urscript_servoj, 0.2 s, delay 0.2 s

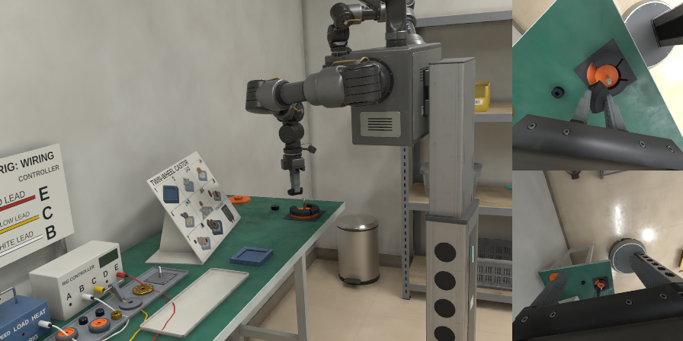R joints 154 52 -140 111 -84 34 -146, 424 -448 444, 0 0 -100, -99 -16 0, 110. L joints 85 -10 -109 81 -71 -1 49, 452 -55 104, -1 0 -100, -73 68 1, 24. Torso joints 822. Base. Camera -437 1592 631, 52 -82 -23, -85 -52 -8
servoj([2.6853, 0.9138, -2.4443, 1.9298, -1.4720, 0.5894, -2.5456]) # right
rq_move(0) # right
servoj([1.4895, -0.1758, -1.9110, 1.4208, -1.2386, -0.0196, 0.8554]) # left
rq_move(199) # left
set_torso([0.822])
set_base([0.000, 0.000, 0.0000])

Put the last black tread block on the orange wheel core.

servoj([2.6822, 0.9148, -2.4431, 1.9344, -1.4681, 0.5867, -2.5397]) # right
servoj([1.4115, -0.2761, -1.9671, 1.2185, -1.1852, -0.0247, 0.8646]) # left
rq_move(255) # left
set_torso([0.824])
set_base([0.000, 0.000, 0.0001])
